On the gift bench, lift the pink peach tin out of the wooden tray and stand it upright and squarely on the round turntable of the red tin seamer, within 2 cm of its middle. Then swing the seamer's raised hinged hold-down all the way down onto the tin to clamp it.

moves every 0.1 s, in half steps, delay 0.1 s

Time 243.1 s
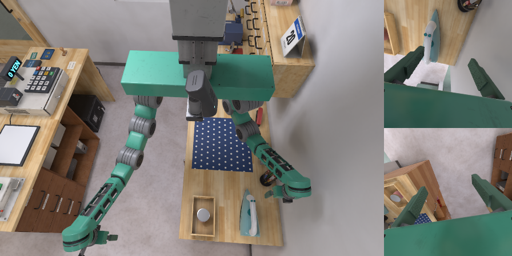C561 R393765254500600500400500505104e419734338 L602772301500600500600500495104e567744381

hold
B496496500
B487487500
B477476500
B471468500
B472469500
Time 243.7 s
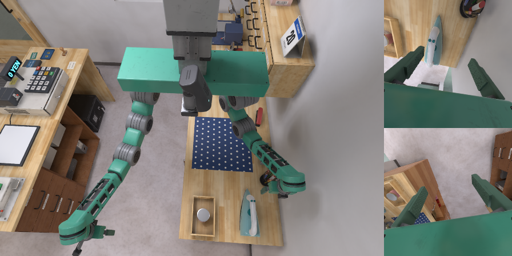C561 R384765262500600500400500505104e411734347 L593772309500600500600500495104e559744390

B479477500
hold
hold
hold
hold
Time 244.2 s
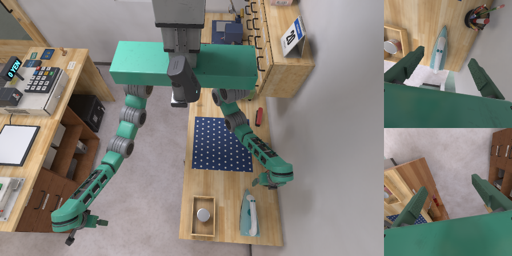C561 R379765268500600500400500505104e406734353 L588772315500600500600500495104e553744395

hold
hold
hold
L485510496502510498500
L466522488505522493500
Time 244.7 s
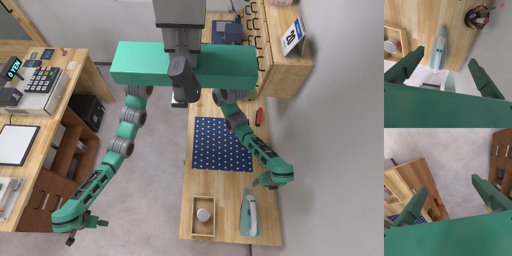C561 R379765268500600500400500505104e406734353 L587772315501600500600499492104e553745395

L441536479508536487500
L426544473512548484500
L418552470514554482500
L415552468512554482500
L415552468512554482500
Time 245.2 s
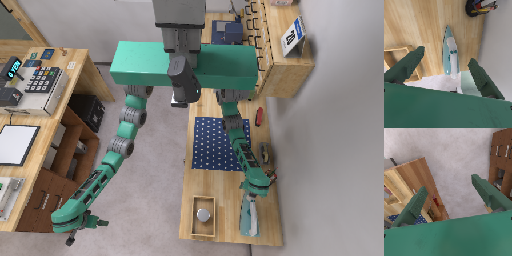C561 R379765268500600500400500505104e406734353 L568784308516598507587489452104e547749393

L415552466512556482500
L415552464514556482500
L415550464512554482500
L415550464512556482500e469506478
L415550464512556482500e467500476
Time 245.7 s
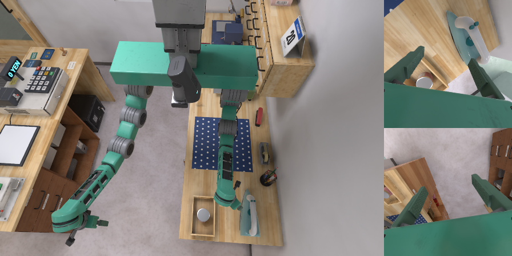C561 R379765268500600500400500505104e406734353 L546797299536593506550486415104e540752387

L415550462512556482500
L413552460512556484500
L415550462512554484500
L415550462512554482500
L421546463510550485500
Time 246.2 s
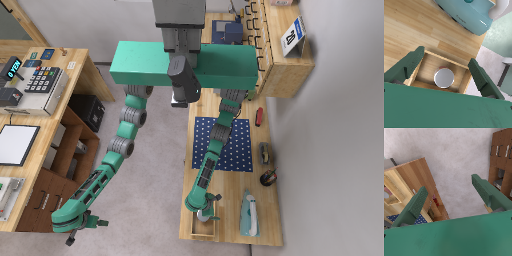C561 R379765268500600500400500505104e406734353 L524811289552586495501493400104e529752379

L429542466510544487500
L448530474507532491500
L468518484503522496500
L485508492
L496504499500504500500
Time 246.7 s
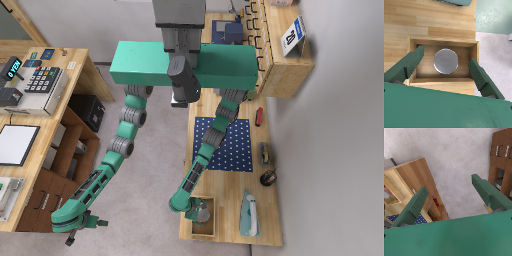C561 R379765268500600500400500505104e406734353 L511818283556582485474500403104e522751374

hold
hold
L504520498
L506542497
L504562500
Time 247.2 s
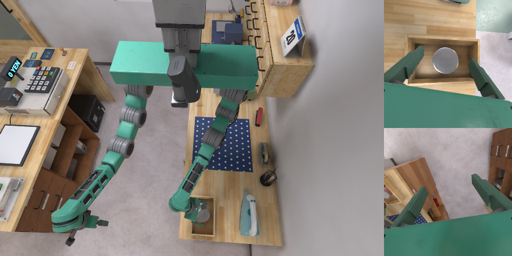C561 R379765268500600500400500505104e406734353 L512822283556582485474500403104e522752373

L502570500
L500564500
L500548500500500500460
L500534498500500500460
L500526498500500502460
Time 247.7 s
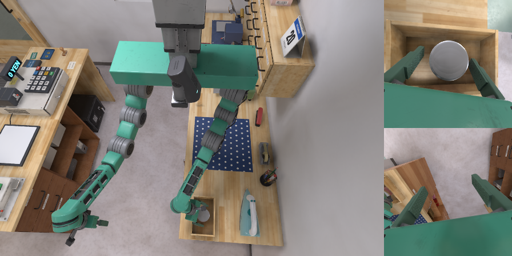C561 R379765268500600500400500505104e406734353 L512836283556582486474501403104e520754370

L500516500
hold
L500500500500500500460
hold
L500500500
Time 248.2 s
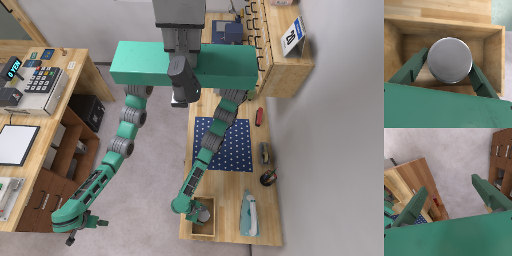C561 R379765268500600500400500505104e406734353 L512838283555582486474500403078e520754370

hold
hold
L500486502
L500466500
L500436498498502500490
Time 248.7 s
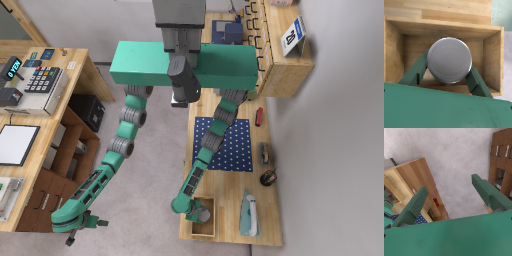C561 R379765268500600500400500505104e406733353 L512835283555582486474500403070e521754371

Re500502500 L500414498e508484519
L499402504500504500500
L497400510502508498500
L495420525502518498500
L492440535500528498500
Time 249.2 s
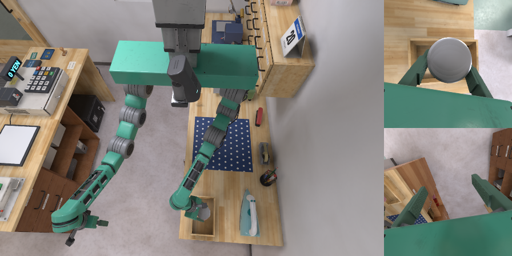C561 R379765268500600500400500505104e405734353 L511812285554582481467500406070e524752379

L491460541500532498500
L492472535502530498500
L493480525502524500500
L496486517500514500500
L497492508500506500500
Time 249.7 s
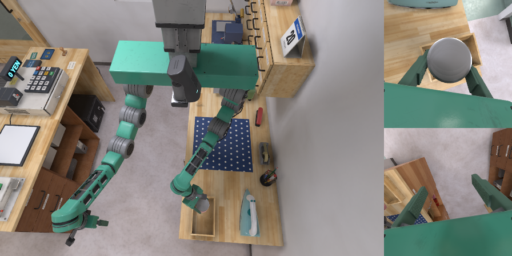C561 R379765268500600500400500505104e405734352 L510805293548582469446500416070e530754392

hold
hold
hold
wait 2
B499500501
B495500503
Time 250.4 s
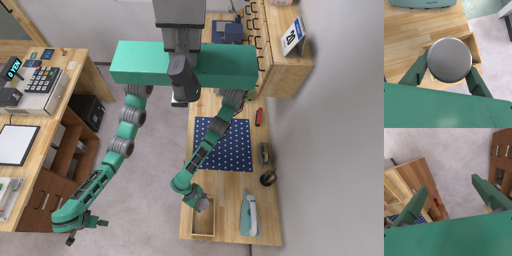C561 R379765268500600500400500505104e406734353 L509804294548582469445500416070e531754393

B490500507
B484500511
B478499515
B472498519
B467498523
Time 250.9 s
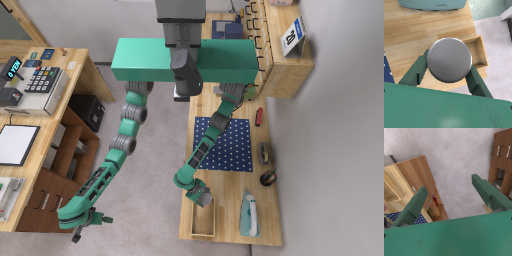C561 R386765273500600500400500501104e409734358 L515804304549582471449500414070e532754404

B463498526
B458498529
B453497532
B449497535
B445496538
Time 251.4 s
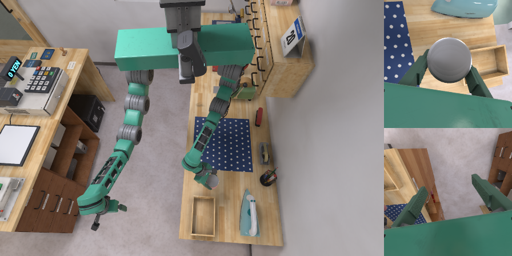C561 R402765286500600500401500489104e415734374 L527805332552582477459500409070e532754433

B442496540
B438496543
B435495544
B433495546
L498500500 B429495549
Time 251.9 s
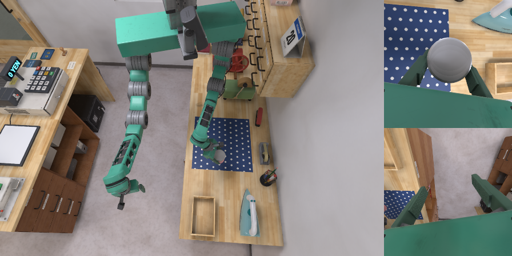C561 R422765308500600500404500474104e421734396 L538804373555582485474500403070e527754474

B427494550
B427494550
B426494551
B425494552
B424494552
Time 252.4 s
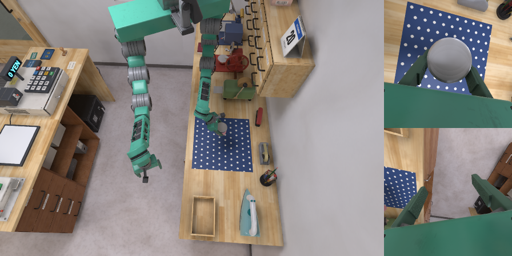C561 R442765337500600500410500456104e423733424 L543804423557582496493500400070e513754520

B425494552
B427494551
B428494550
B429495549
B430495548
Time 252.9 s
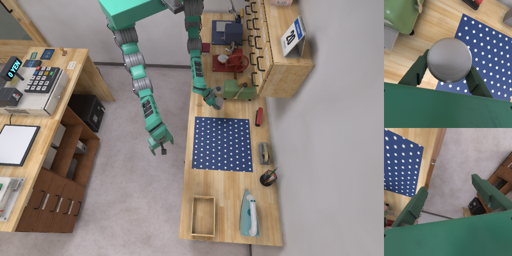C561 R455765370500600500420500440104e420734452 L538805474557582507512500401070e490754563

B432495546
B436495544
B438496543
B441496541
B446496537
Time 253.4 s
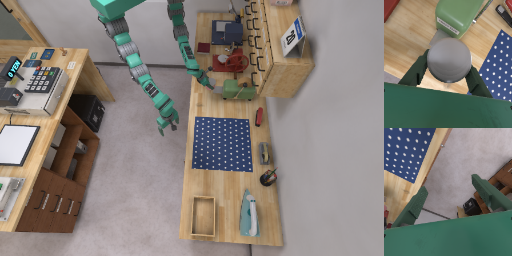C561 R461765400500600500431500427104e413734475 L525805516555582516528500404070e464754596

B450497534
B455497531
B460498528
B464498525
B468499522
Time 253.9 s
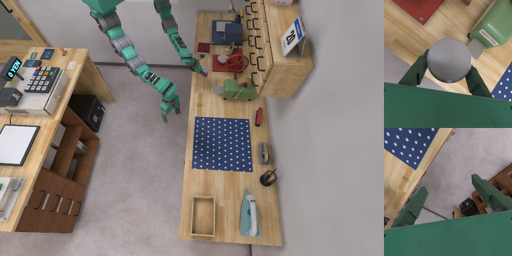C561 R462765421500600500440500420104e406734490 L513805543552582522539500408070e443754616

B474499518
B479499514
B485499511
B490499507
hold
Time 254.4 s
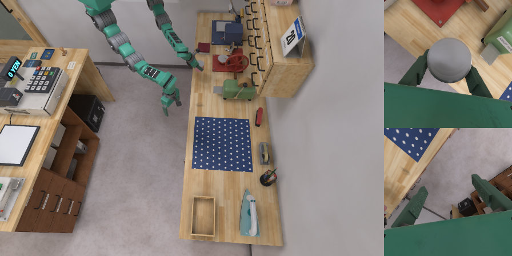C561 R462765430500600500444500417104e403734496 L507805555551582525544500410070e433754624

hold
hold
hold
hold
L509502521500506500500
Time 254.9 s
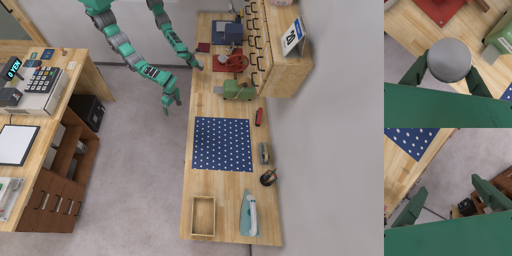C561 R462765430500600500444500417104e403734496 L507805555551582525544500410070e433754624

L517504545500514500500
L528508575500524500500
L536512591500528500500
L540514603502530499500
L540516603502530499500
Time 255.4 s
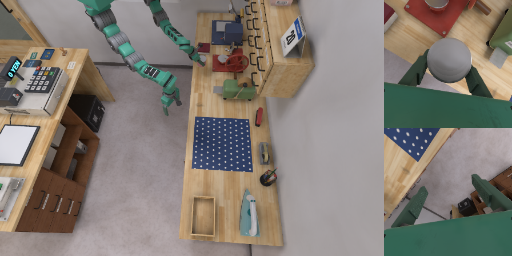C561 R462765430500600500444500417104e403734496 L514807574555582514524500403070e425758642

L537518600499530498500
L536520599499528498500
L534522595502526499500
L532522587502524499500
L524516567499518498500
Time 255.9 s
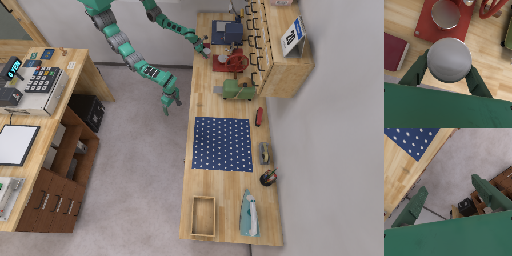C561 R462765430500600500444500417104e403734496 L524813599557582500499500400070e411759655

L517510545499510498500
L509506521502504499500
L502502506
hold
hold
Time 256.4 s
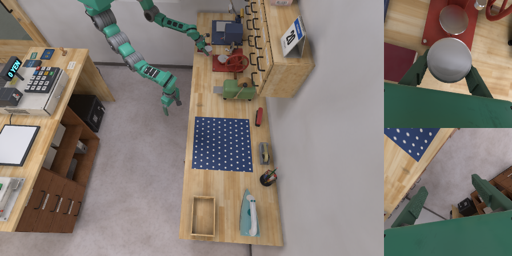C561 R462765430500600500444500417104e403734496 L526814605558582497494500400070e408759655

L519504498
L540510496
L563516494
L577520491
L582520492
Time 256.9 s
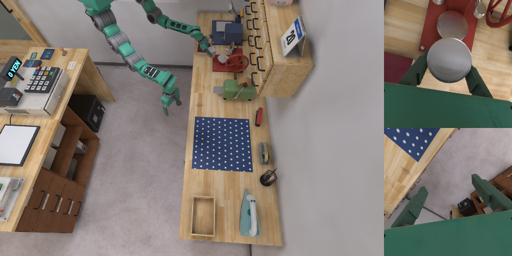C561 R462765430500600500444500417104e403734496 L537818604557582497494500400070e417761649

L578518493
L568514496
L559512497
L550508496
L543510497
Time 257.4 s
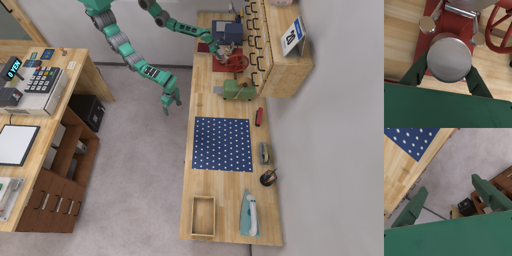C561 R462765430500600500444500417104e403734496 L555822602557582497494500400070e432762643

L527512499
L513516500500500500534
hold
hold
hold
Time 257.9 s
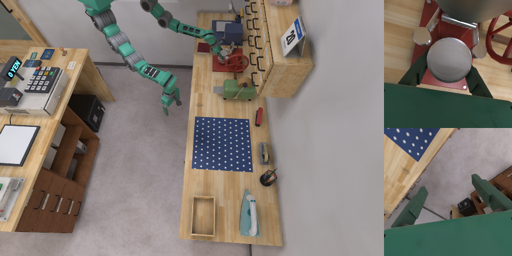C561 R462765430500600500444500417104e403734496 L559824602557582497494500400076e436762641

hold
hold
hold
hold
hold
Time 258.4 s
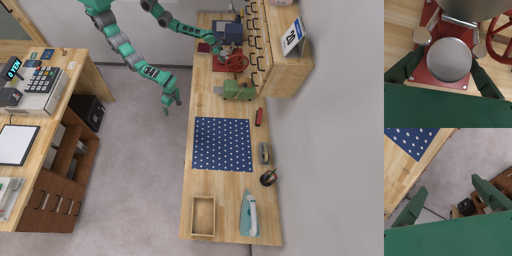C561 R462765430500600500444500417104e403734496 L559824602557582497494500400104e436762641

L490486500
L480468500
L476442501
L478420502
L491398502
